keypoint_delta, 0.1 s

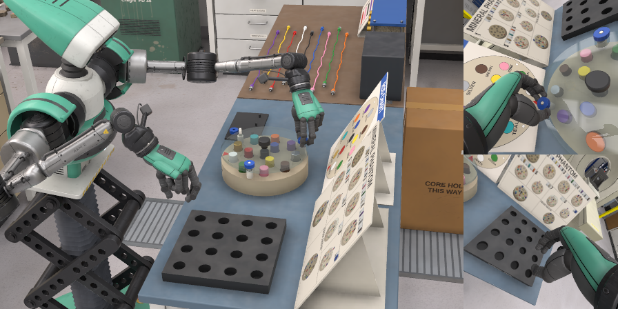R -166 858 1257, 0 100 0, 98 0 -19, 31, tips 15 24 124, 23 70 125, 6 70 125, -10 40 66, -22 39 59. L 155 946 1636, 0 100 -1, -29 1 96, 22, tips 16 -27 125, 24 -64 126, 5 -63 125, -10 -43 56, -22 -41 51. Base. Camera 1039, -3 52 86, 100 5 0

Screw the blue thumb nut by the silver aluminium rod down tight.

R500500500504500499495500500t500500500i500500500m500500500r500500500l500500500 L499495500499500505502500496t499501500i500497500m500497500r500500500l500500500 B500500500
